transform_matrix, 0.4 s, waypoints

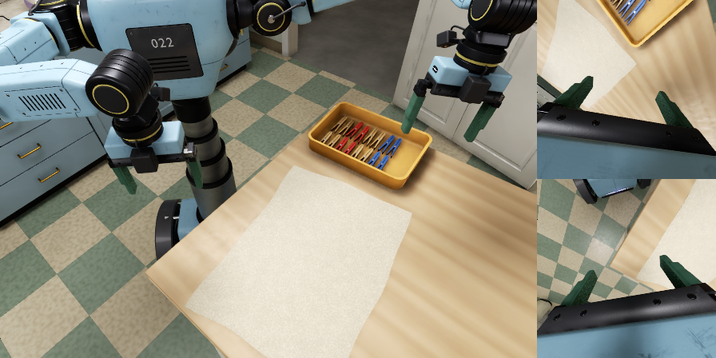R 422 17 1046, 0 0 -100, 0 100 0, 110. L 377 519 1078, 14 -19 -97, 12 98 -17, 110. Camera 831 200 1511, -65 0 -76, 7 100 -5
right matrix: -1.000 0.000 0.000 0.422 0.000 1.000 0.001 0.017 0.000 0.001 -1.000 1.046; gripper: 0.110
left matrix: -0.983 0.117 0.142 0.377 0.089 0.978 -0.190 0.519 -0.162 -0.174 -0.971 1.078; gripper: 0.110

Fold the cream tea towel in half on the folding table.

right matrix: -1.000 0.001 0.000 0.422 0.001 1.000 0.000 0.017 0.000 0.000 -1.000 1.046
left matrix: -0.930 0.306 0.205 0.376 0.226 0.913 -0.338 0.533 -0.291 -0.268 -0.918 1.040
